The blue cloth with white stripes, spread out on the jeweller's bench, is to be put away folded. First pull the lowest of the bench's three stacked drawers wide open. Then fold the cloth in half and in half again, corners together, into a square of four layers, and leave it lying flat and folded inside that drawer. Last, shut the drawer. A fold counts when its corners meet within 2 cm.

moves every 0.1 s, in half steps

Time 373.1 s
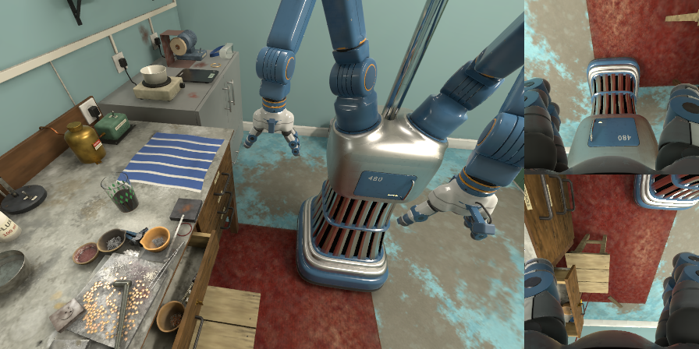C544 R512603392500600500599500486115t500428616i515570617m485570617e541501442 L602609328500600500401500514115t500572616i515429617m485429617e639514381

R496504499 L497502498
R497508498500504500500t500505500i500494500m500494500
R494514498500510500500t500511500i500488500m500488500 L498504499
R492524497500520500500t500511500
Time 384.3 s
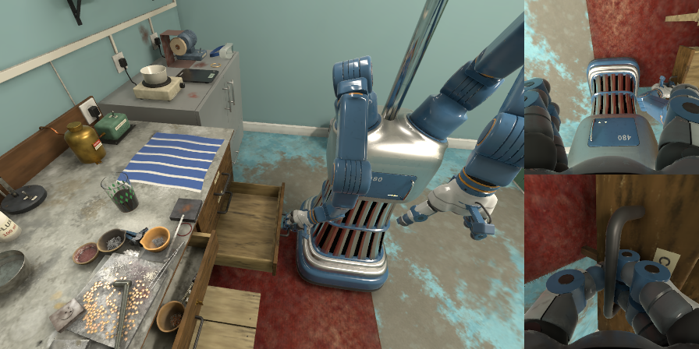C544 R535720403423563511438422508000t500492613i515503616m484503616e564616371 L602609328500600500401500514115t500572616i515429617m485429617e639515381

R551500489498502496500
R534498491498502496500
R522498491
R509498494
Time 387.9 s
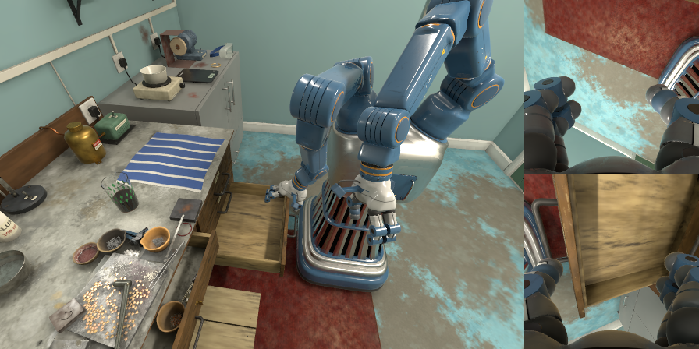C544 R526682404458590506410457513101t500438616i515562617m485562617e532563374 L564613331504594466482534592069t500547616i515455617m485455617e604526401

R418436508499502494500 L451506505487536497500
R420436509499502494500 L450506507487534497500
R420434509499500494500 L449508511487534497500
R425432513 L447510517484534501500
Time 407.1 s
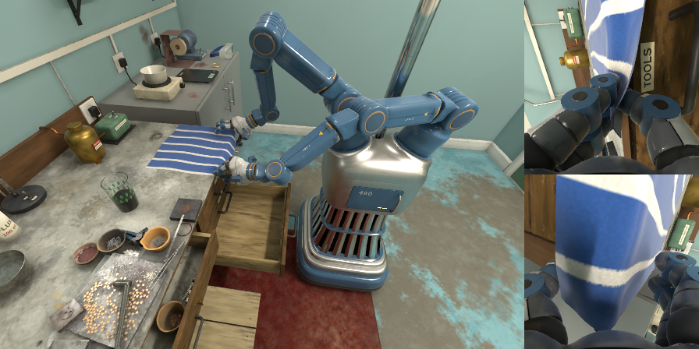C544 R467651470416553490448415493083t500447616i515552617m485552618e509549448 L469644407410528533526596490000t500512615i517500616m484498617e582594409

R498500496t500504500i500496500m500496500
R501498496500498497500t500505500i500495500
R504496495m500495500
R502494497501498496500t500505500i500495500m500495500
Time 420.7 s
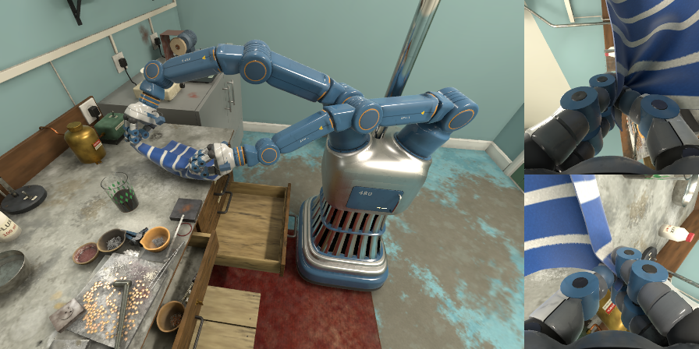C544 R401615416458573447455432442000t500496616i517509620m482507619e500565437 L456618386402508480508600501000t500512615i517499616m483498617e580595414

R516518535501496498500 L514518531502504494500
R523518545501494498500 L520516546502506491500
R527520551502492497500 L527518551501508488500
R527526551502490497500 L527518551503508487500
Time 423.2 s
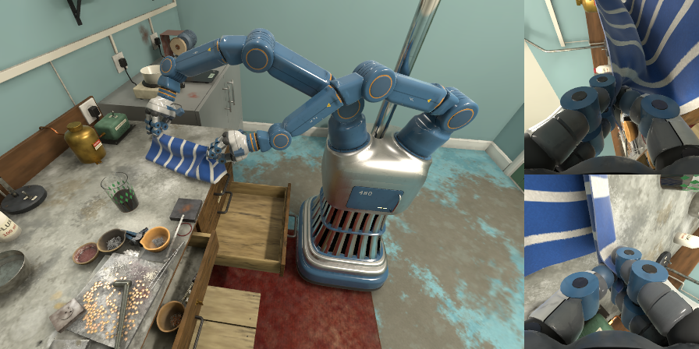C544 R411618434465576446460435435000t500496616i517509620m482507619e503558444 L466619405402519490519598502000t500512615i517499616m483498617e584571420

R500426497496510502500 L498434499499504514500
R504420505496510502500 L502428507499506512500
R509418517496508502500 L508426519500508510500
R514420528498508503500 L514424528500510507500
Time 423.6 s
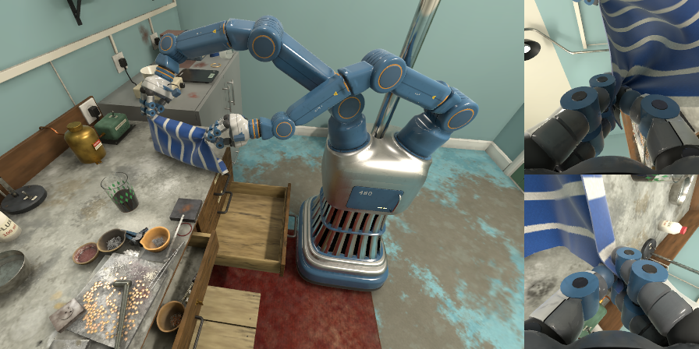C544 R412602435460574446456433440000t500496616i517509620m482507619e508550445 L467605406401510493510599500000t500512615i517499616m483498617e588563419

R519424535499506502500 L517424533499510504500
R520428536497504500500 L519428535500510503500
R521436539497504500500 L518436539502512501500
R520442540499504502500 L520442540500512500500
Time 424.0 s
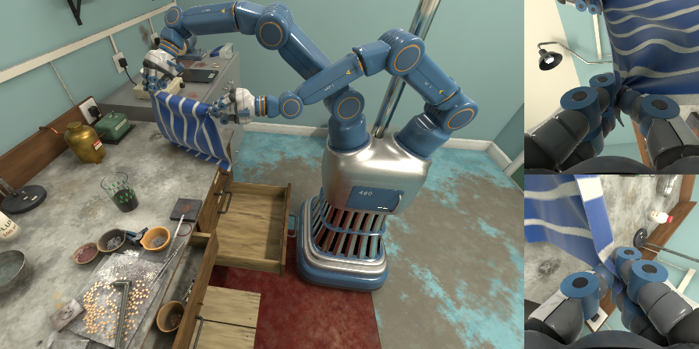C544 R417583445456572446455431444000t500496616i517509620m482507619e514543447 L472586415400507502507600500000t500512615i517499616m483498617e595551419

R522450537499502502500 L519446537500510500500
R520456536 L517452533500510500500e530458533
R514464528 L514464528501510498500e527466531
R510476520 L510472520501508498500e521474521
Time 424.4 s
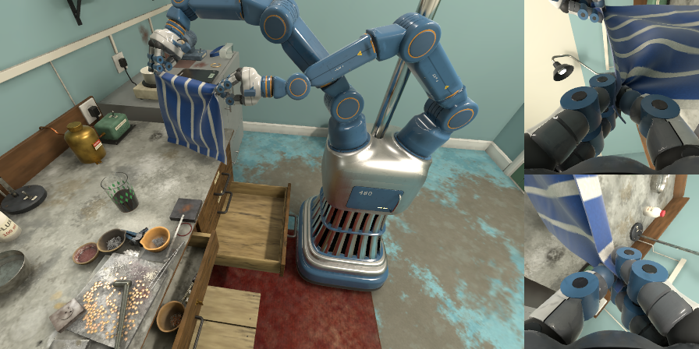C544 R422571453455571446455430445000t500496616i517509620m482507619e517540450 L477575424401507509507600499000t500512615i517499616m483498617e601543420

R507488510 L504482511e515480519
R504494505 L501490506500502500500
hold
L497502498500502500500
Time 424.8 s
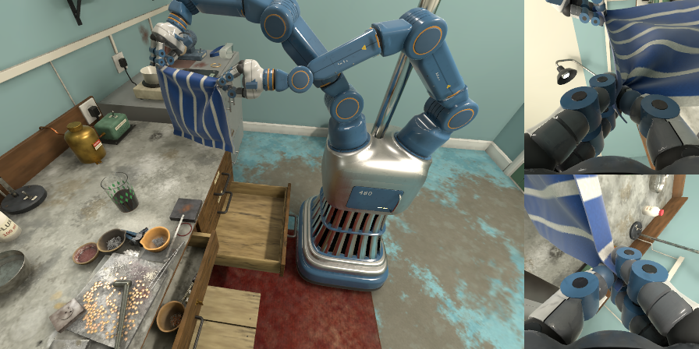C544 R423569455455571446455430445000t500496616i517509620m482507619e517539451 L478572426401507511507600499000t500512615i517499616m483498617e603541419

hold
hold
hold
hold
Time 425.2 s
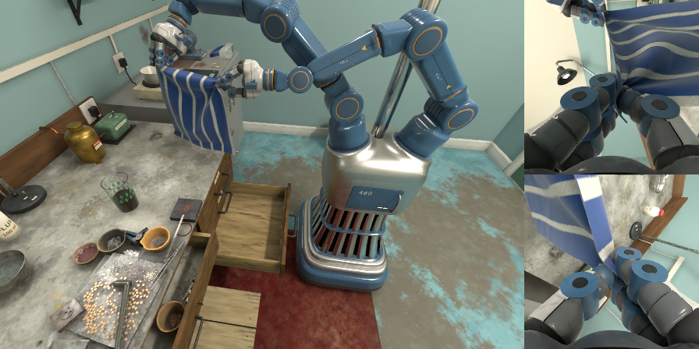C544 R423569455455571446455430445000t500496616i517509620m482507619e517539451 L478572426401507511507600499000t500512615i517499616m483498617e603541419

hold
hold
hold
hold
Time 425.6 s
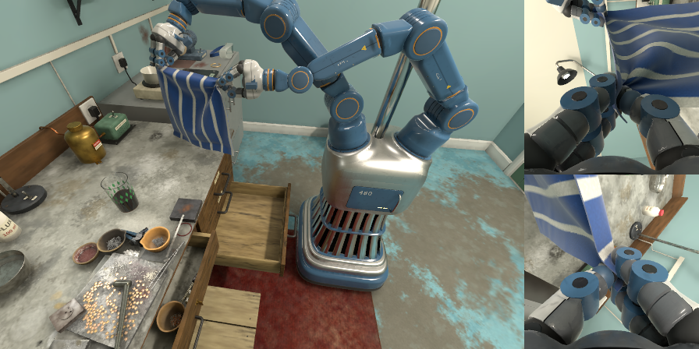C544 R423569455455571446455430445000t500496616i517509620m482507619e517539451 L478572426401507511507600499000t500512615i517499616m483498617e603542419

hold
hold
hold
hold
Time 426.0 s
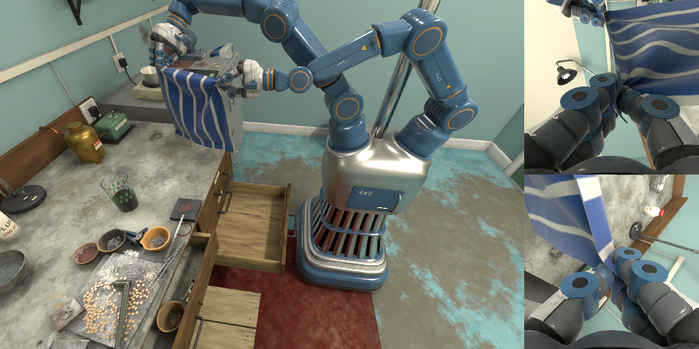C544 R423569455455571446455430445000t500496616i517509620m482507619e517539451 L478572426401507511507600499000t500512615i517499616m483498617e603542419

hold
hold
hold
hold
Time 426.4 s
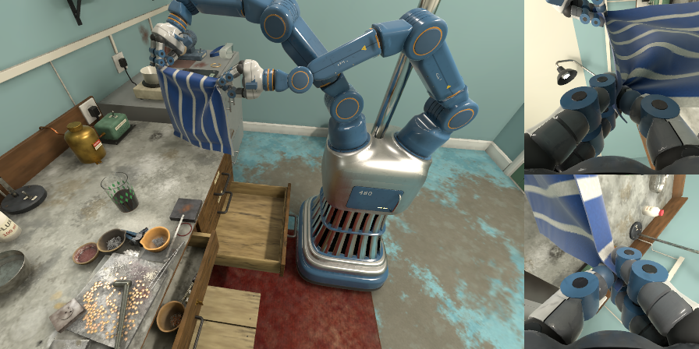C544 R423569455455571446455430445000t500496616i517509620m482507619e517539451 L478572426401507511507600499000t500512615i517499616m483498617e603541419

hold
hold
hold
hold
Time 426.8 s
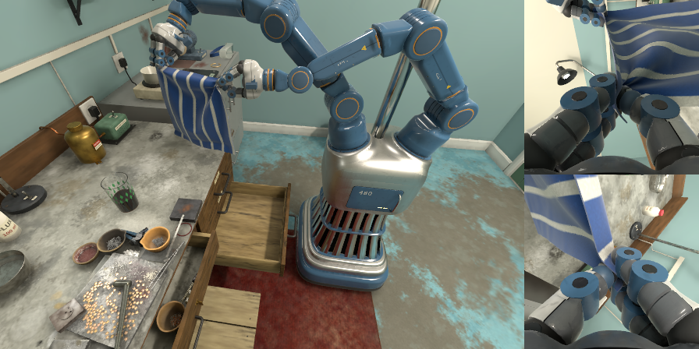C544 R423569455455571446455430445000t500496616i517509620m482507619e517539451 L478572426401507511507600499000t500512615i517499616m483498617e603541419

hold
hold
hold
hold
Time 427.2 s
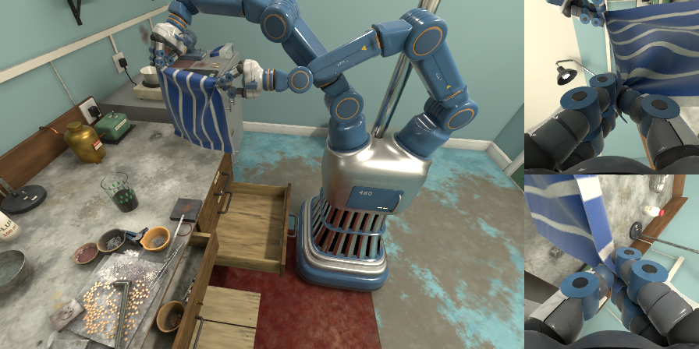C544 R423569455455571446455430445000t500496616i517509620m482507619e517539451 L478572426401507511507600499000t500512615i517499616m483498617e603541419

hold
hold
hold
hold
hold
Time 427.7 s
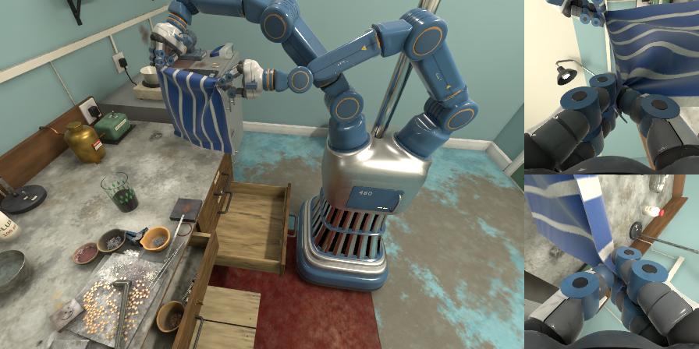C544 R423569455455571446455430445000t500496616i517509620m482506619e517539451 L478572426401507511507600499000t500512615i517499616m483498617e603541419

hold
hold
R498502499 L498500496
R496498499 L497496498
R494494501 L498494499
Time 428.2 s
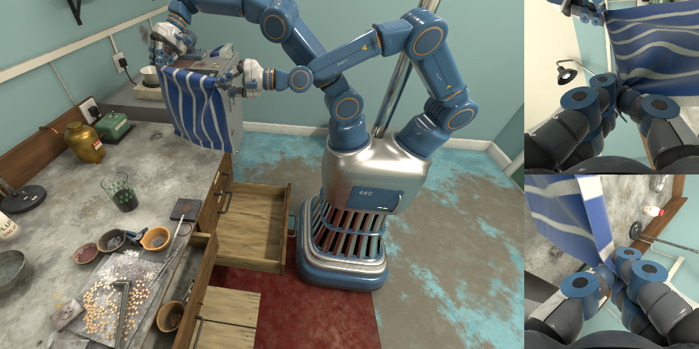C544 R422568456455571446455430445000t500496616i517509620m482506619e517540452 L478571426401507511507600499000t500512615i517499616m483498617e603541419

R494492501 L498492499
R497494500 L498492499
R497498500 L500494497
R496502499499502502500
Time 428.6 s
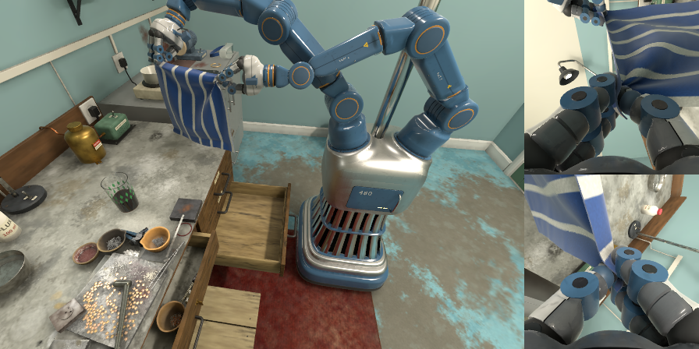C544 R422566456455571446455430445000t500496616i517509620m482506619e516541452 L478569426401506511506600499000t500512615i517499616m483498617e604540419

R497504498
R499504494500500500500 Li498502499m502503499
Lt500497498i498503498m502504498
Lt500496498
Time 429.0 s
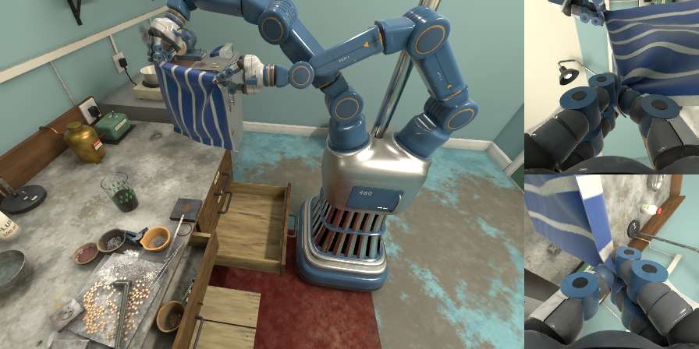C544 R422566456455571446455430445000t500496616i517509620m482506619e516541452 L478569426401507511506600499000t500512615i517499616m483498617e604540419

Lt500495497i498504497m502505497
Li498505497m502506497
Lt500494496m502506496
Li498506497
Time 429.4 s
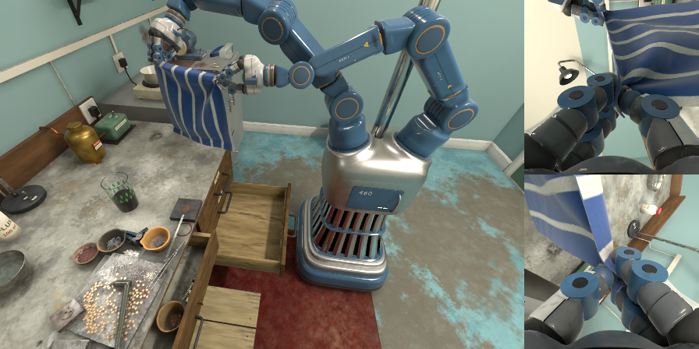C544 R422566456455571446455430445000t500496616i517509620m482506619e516541452 L478569426401507511507600499000t500512615i517499616m483499616e604540419

Lt500495497i498505497m502505497
Lt500497499i498502499m502502499
hold
hold
Lm502502499
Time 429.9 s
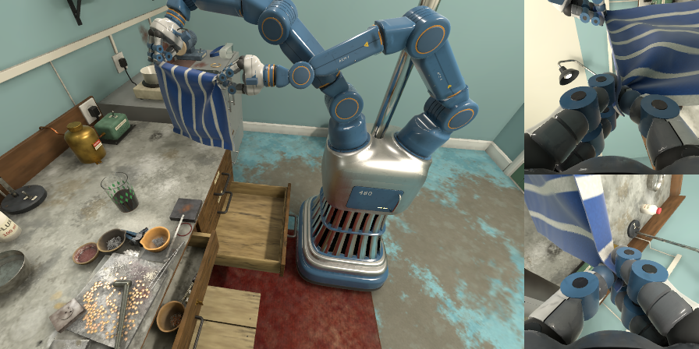C544 R422566456455571446455430445000t500496616i517509620m482506619e516541452 L478569426401507511507600499000t500512616i517499616m483498616e604540419

hold
hold
R498506499 L498504499
R502508501 L499506502500502500500
R502510504 L499508504500504500500
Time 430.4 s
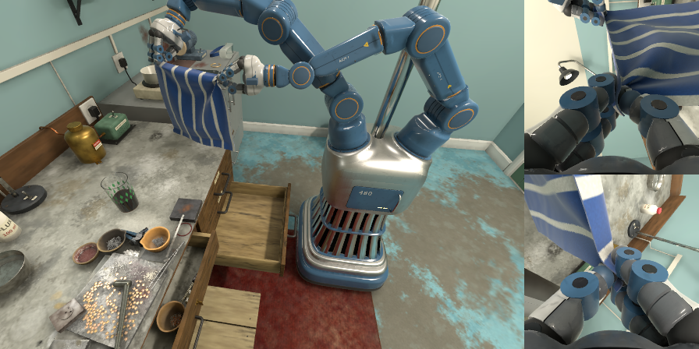C544 R422566457455571446455430445000t500496616i517509620m482506619e516541453 L478569427401506512506600499000t500512616i517498616m483498617e604540419

R504508505 L502510504500506500500
R504510505 L502508504500506500500
R504510505 L502508504500504500500
R502508501
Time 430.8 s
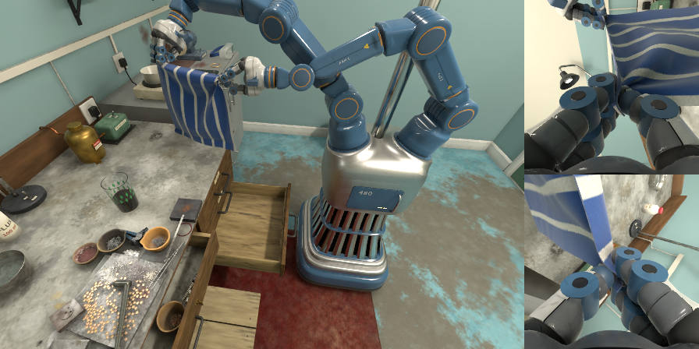C544 R423567459455571446455430445000t500496616i517509620m482506619e517540453 L479570428401506515506600499000t500512616i517498616m483498617e604541417

R498508496 L497508498500502497500
R494516488 L493514490501500498500
R492522481e496508515 L490520480500496500500
R487524475e495508514 L485524476500492500500
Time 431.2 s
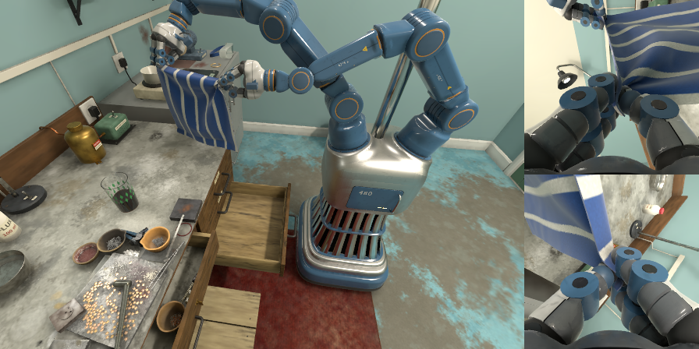C544 R422569458455571446455430445000t500496616i517509620m482506619e517540453 L479572427401507515507600499000t500512616i517498616m483498617e603542417

R483524472 L483522472500490500500
R483526467 L481520465500488500500
R482524464 L480524464500488500500
R480524464 L480522464500488500500t500497498m502503498
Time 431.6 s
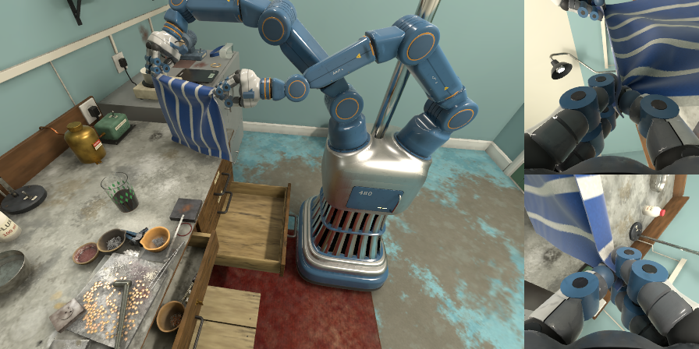C544 R419574451455571446455430445000t500496616i517509620m482506619e515542451 L475577420400507506506600499000t500512616i517498616m483498617e599545419

R480528464 L480526464500488500500m502502499
R481534465500498500500 L478530466500488500500
R483534467 L482534468500488500500m502503498
R485530473 L485530473500492500500i498503498
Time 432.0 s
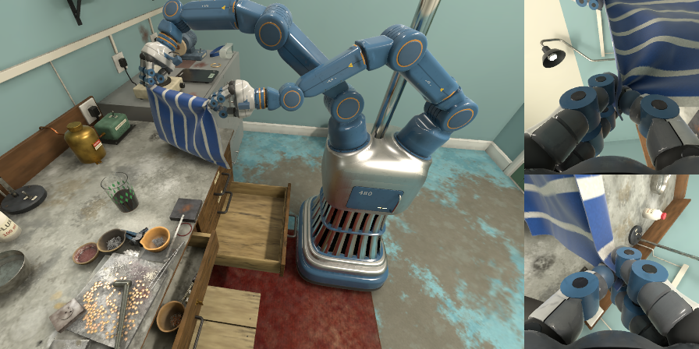C544 R415580443455571445456429445000t500496616i517509620m482506619e513544448 L471583413400507497507600500000t500512615i517498616m483498617e595551421

R489524481 L487522480500494500500
R494514488500498500500 L493514487t500498499i498502499m502502499
hold
hold
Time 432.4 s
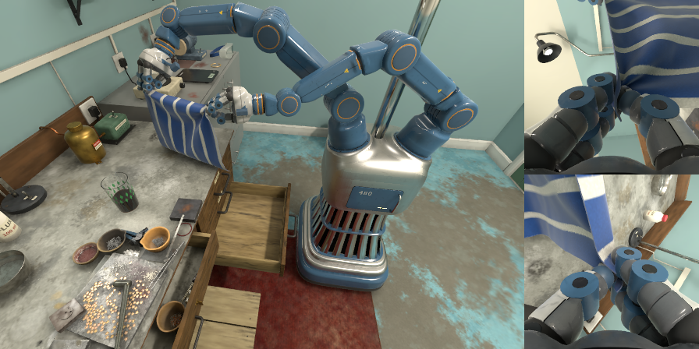C544 R413583441456571445456429444000t500496616i517509620m482506619e511546447 L470586411400506494506600500000t500512615i517498617m483498617e593553421

hold
hold
hold
hold
